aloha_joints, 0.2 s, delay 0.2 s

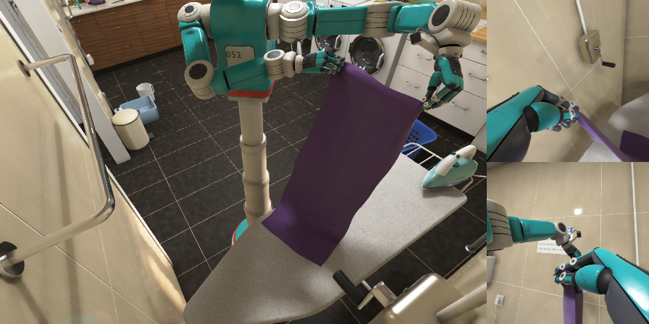R joints 65 -14 -90 100 158 31 -51, 153 290 1456, -30 90 -31, 63 43 64, 0, tips 9 27 83, 17 34 83, 3 32 85, -8 28 81, -17 30 72. L joints 73 93 -55 72 102 -66 16, 311 449 1449, 22 -39 -89, -87 -50 1, 0, tips 10 -30 82, 14 -36 84, 2 -29 83, -8 -29 81, -18 -30 72. Torso joints 748. Camera 816 242 1771, -65 -24 -72, -25 96 -9
[1.279, 1.625, -0.960, 1.248, 1.779, -1.160, 0.280, 0.00, 0.010, -0.030, 0.082, 0.014, -0.036, 0.084, 0.002, -0.029, 0.083, -0.008, -0.029, 0.081, -0.018, -0.030, 0.072, 1.135, -0.252, -1.577, 1.753, 2.750, 0.534, -0.886, 0.00, 0.009, 0.027, 0.083, 0.017, 0.034, 0.083, 0.003, 0.032, 0.085, -0.008, 0.028, 0.081, -0.017, 0.030, 0.072, 0.748]

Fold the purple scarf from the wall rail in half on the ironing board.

[1.379, 1.449, -0.876, 1.254, 1.693, -1.204, 0.542, 0.00, 0.011, -0.043, 0.078, 0.013, -0.027, 0.081, 0.003, -0.026, 0.082, -0.008, -0.030, 0.081, -0.017, -0.030, 0.072, 1.141, -0.060, -1.538, 1.963, 2.635, 0.772, -0.731, 0.00, 0.011, 0.042, 0.078, 0.013, 0.024, 0.079, 0.003, 0.026, 0.081, -0.008, 0.029, 0.080, -0.018, 0.030, 0.073, 0.748]
